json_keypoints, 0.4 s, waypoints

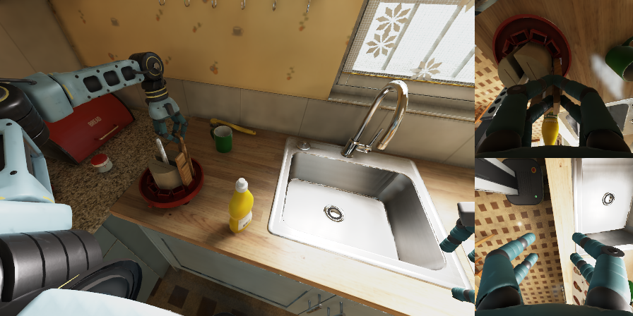R 346 -235 1179, 0 1 -100, 100 1 0, 53, tips 19 -35 131, 19 35 131, -19 35 131, -19 -35 131. L 474 446 1095, -6 -20 -98, 97 -25 -1, 0, tips 19 4 129, 19 -6 130, -19 -5 130, -19 14 131. Base. Head 27 45. Camera 126 37 1494, 63 32 -71, 45 -89 0
{"right": {"points": [346.0, -235.9, 1299.0, 309.2, -235.3, 1179.0, 382.5, -234.9, 1178.9], "thumb": [18.6, -34.9, 130.7], "index": [18.6, 34.6, 130.6], "middle": [-18.6, 34.5, 130.7], "ring": [-18.6, -35.0, 131.0]}, "left": {"points": [481.7, 469.6, 1212.8, 483.9, 443.5, 1095.3, 464.6, 448.6, 1095.5], "thumb": [18.9, 3.7, 129.4], "index": [18.6, -5.8, 130.2], "middle": [-18.6, -5.3, 130.1], "ring": [-18.6, 14.2, 130.6]}, "base": [0.0, 0.0, 0.000], "head": [0.465, 0.785]}

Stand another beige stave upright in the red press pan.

{"right": {"points": [345.7, -236.0, 1299.0, 308.8, -235.3, 1179.1, 382.6, -234.8, 1179.0], "thumb": [18.5, -35.0, 130.7], "index": [18.6, 34.9, 130.6], "middle": [-18.6, 34.9, 130.7], "ring": [-18.6, -35.3, 131.0]}, "left": {"points": [481.7, 469.8, 1199.7, 483.9, 443.6, 1082.2, 464.6, 448.6, 1082.5], "thumb": [18.8, -16.8, 115.9], "index": [18.6, 26.3, 105.8], "middle": [-18.6, 25.8, 105.8], "ring": [-18.6, -20.1, 108.1]}, "base": [0.0, -0.2, 0.000]}
